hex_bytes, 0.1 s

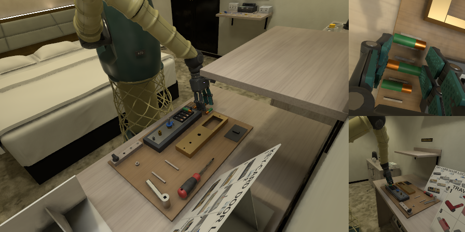R 101 569 823, 19 97 -17, -68 0 -73, 49. Base. Camera 620, -6 61 79, 100 9 0

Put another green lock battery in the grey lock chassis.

82084B75B7CB8018C6A52800800800
